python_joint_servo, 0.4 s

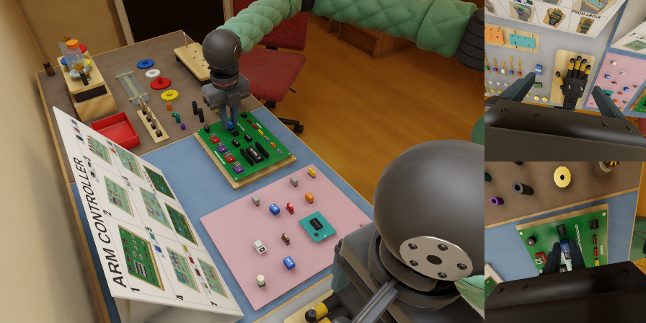R joints 92 72 -86 110 92 -95 125, 697 -472 40, 0 0 -100, -100 -4 0, 18. L joints 104 37 -83 93 -78 105 -122, 806 147 233, 0 0 -100, 0 -100 0, 110. Torso joints 452. Camera 975 213 628, -29 -65 -71, -89 46 -6
right.servo_j([1.612, 1.257, -1.504, 1.913, 1.612, -1.659, 2.184])
right.gripper.move(0.018)
left.servo_j([1.819, 0.644, -1.446, 1.615, -1.361, 1.828, -2.130])
left.gripper.move(0.110)
torso.move(0.452)

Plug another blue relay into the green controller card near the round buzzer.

right.servo_j([1.611, 1.256, -1.505, 1.911, 1.615, -1.661, 2.184])
right.gripper.move(0.029)
